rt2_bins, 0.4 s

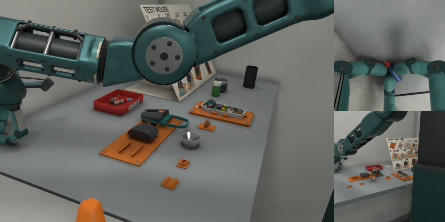R 691 -109 3, 19 -9 -98, -11 99 -12, 11, tips 0 -13 136, 14 8 137, -10 6 137. Base. Camera 408 441 307, -9 -92 -38, -99 7 8

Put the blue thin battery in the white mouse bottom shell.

0 125 129 136 128 128 128 255 128 128 128 128 128 128 128 128 128 128 128 128
